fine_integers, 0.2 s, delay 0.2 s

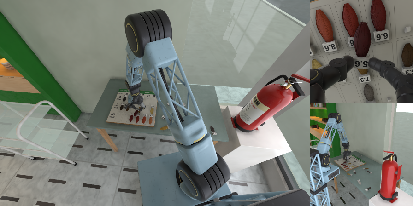R 642 187 78, 0 -1 -100, 57 82 -1, 22, tips 0 -24 175, 30 99 175, 0 22 177, -30 95 176. Camera 14 186 916, 61 -14 -78, -23 -97 0
64174,18732,7808,-9412,-29970,86,2213,0,-2392,17529,3034,9927,17493,0,2151,17740,-3034,9472,17610

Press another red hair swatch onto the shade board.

64682,28255,6510,-6002,-30809,-20,719,0,-1012,17035,3034,9904,17506,0,82,16913,-3034,9455,17615
